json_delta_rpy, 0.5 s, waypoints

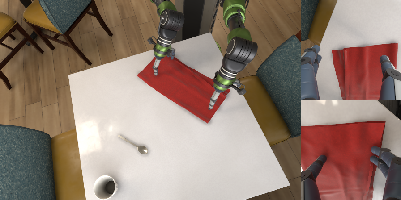R 413 54 16, -1 0 -100, -99 16 1, 98, tips 0 -64 146, 12 51 146, -12 50 146. L 467 364 60, -4 18 -98, 93 -36 -10, 126, tips 0 75 146, 12 -74 146, -12 -74 147. Camera 886 342 879, -29 -27 -92, -48 87 -10

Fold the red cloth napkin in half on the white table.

{"right": {"position": {"x": -0.5, "y": -0.2, "z": -4.5}, "rotation": {"roll": -0.2, "pitch": -0.1, "yaw": 0.0}, "thumb": {"thumb_x": 0.0, "thumb_y": 0.1, "thumb_z": 0.4}, "index": {"index_x": 0.0, "index_y": -0.2, "index_z": 0.1}, "middle": {"middle_x": 0.0, "middle_y": 0.5, "middle_z": 0.5}}, "left": {"position": {"x": 7.9, "y": -23.8, "z": -7.1}, "rotation": {"roll": -10.2, "pitch": -1.3, "yaw": 11.7}, "index": {"index_x": 0.0, "index_y": -0.7, "index_z": 0.5}, "middle": {"middle_x": 0.0, "middle_y": 0.0, "middle_z": 0.1}}}
